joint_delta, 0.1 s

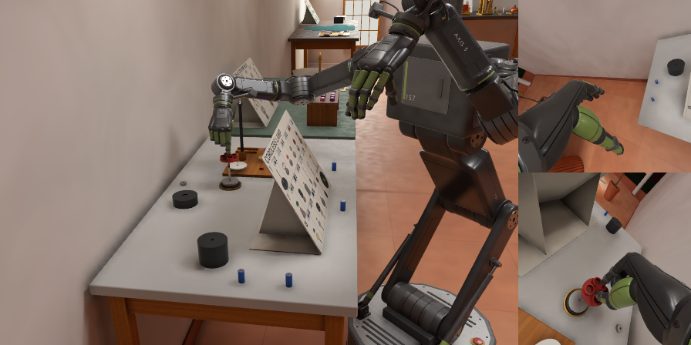R joints 36 58 -14 69 91 -84 -61, 497 -452 136, 2 5 -100, 61 79 6, 2, tips 14 33 125, 16 56 126, 6 44 68, -10 41 60, -21 41 54. L joints 87 30 -36 89 51 -115 33, 549 214 436, 0 0 -100, -100 0 0, 96, tips 15 12 123, 21 -106 124, 4 -106 125, -13 -107 122, -28 -104 102. Torso joints 423. Base. Camera 1270 868 708, -52 -76 -40, -82 57 -3

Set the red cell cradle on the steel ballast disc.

R499502501491500498491498t501506498i501493498m500500500r500500500l500499500 L500501500500500500500500 B500500500
